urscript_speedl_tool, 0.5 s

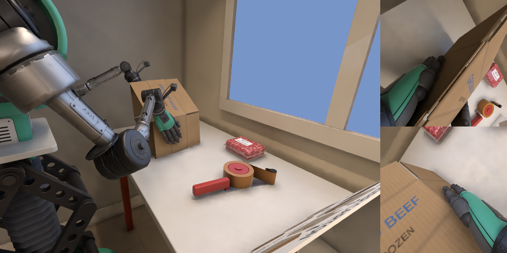R -119 297 858, -29 45 84, 64 75 -18, 33, tips 50 101 82, 27 143 97, 4 153 102, -18 145 98, -40 124 83. L -167 214 926, 67 42 -61, -4 -80 -60, 29, tips 56 -104 75, 27 -145 94, 5 -151 105, -17 -141 102, -40 -123 85. Base. Camera 435, 0 34 94, 100 -1 0

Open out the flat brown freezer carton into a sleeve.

speedl(in_tool([0.001, 0.001, 0.000, 0.00, 0.00, 0.00]), a=5) # right
rq_move(181) # right
set_thumb([-0.017, -0.001, 0.003]) # right
set_index([0.000, 0.000, -0.002]) # right
set_middle([0.000, 0.000, 0.000]) # right
set_ring([0.000, 0.003, -0.003]) # right
set_little([0.000, -0.001, 0.003]) # right
speedl(in_tool([0.025, 0.069, 0.017, 0.00, 0.00, 0.00]), a=5) # left
rq_move(171) # left
set_thumb([0.003, 0.002, 0.001]) # left
set_index([-0.001, -0.001, 0.001]) # left
set_middle([0.000, 0.000, -0.001]) # left
set_ring([0.000, -0.008, -0.008]) # left
set_little([0.000, 0.000, 0.000]) # left
set_base([0.000, 0.000, -0.001])
